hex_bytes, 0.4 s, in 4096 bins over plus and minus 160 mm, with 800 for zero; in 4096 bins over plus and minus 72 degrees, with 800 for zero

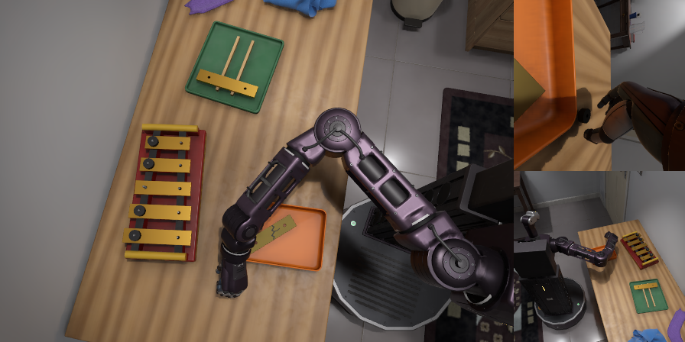R -88 861 -52, -54 81 -23, 39 0 -92, 28, tips 12 11 105, 12 67 106, 6 36 62, -8 34 56, -18 32 50. Base. Camera 892, -1 97 25, 100 1 0

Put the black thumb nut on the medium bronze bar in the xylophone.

86D801898800800800A79800800800800800800800800800800800800800800800800800800
